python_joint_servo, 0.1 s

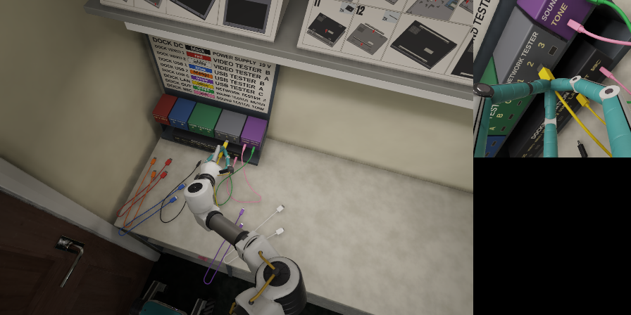R joints 86 35 -122 98 4 -53 -70, 776 -91 162, 87 8 -49, -49 -5 -87, 0, tips 0 -8 199, 5 1 201, -5 0 200. Torso joints 464. Base. Camera 300 -313 1097, 44 15 -88, 34 -94 1
arm.servo_j([1.500, 0.604, -2.123, 1.714, 0.076, -0.920, -1.220])
arm.gripper.move(0.000)
arm.move_thumb(0.000, -0.008, 0.199)
arm.move_index(0.005, 0.001, 0.201)
arm.move_middle(-0.005, 0.000, 0.200)
torso.move(0.464)
base.move(0.000, 0.000, 0.000)

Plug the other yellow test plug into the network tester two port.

arm.servo_j([1.523, 0.625, -2.144, 1.686, 0.090, -0.784, -1.287])
arm.move_thumb(0.000, -0.005, 0.198)
arm.move_index(-0.004, -0.003, 0.197)
arm.move_middle(0.004, -0.002, 0.196)
